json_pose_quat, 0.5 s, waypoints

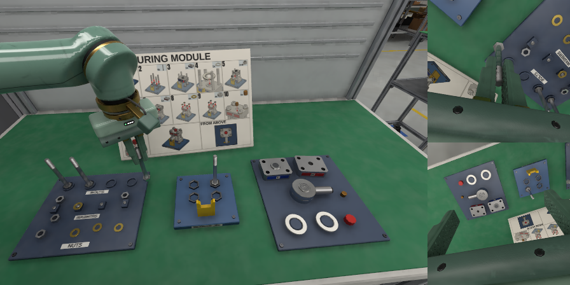R 330 -111 451, 0 0 -100, 0 100 0, 110. L 488 165 123, 0 0 -100, -57 82 0, 9. Base. Camera 181 0 439, 75 0 -67, 0 -100 0
{"right": {"position": [0.330, -0.111, 0.451], "rotation": [0.000, 0.001, -1.000, 0.001], "gripper": 0.110}, "left": {"position": [0.488, 0.165, 0.123], "rotation": [0.000, -0.301, 0.954, 0.002], "gripper": 0.009}, "base": [0.000, 0.000, 0.000]}

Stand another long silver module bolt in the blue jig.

{"left": {"position": [0.470, 0.040, 0.123], "rotation": [0.000, -0.300, 0.954, -0.001], "gripper": 0.000}}
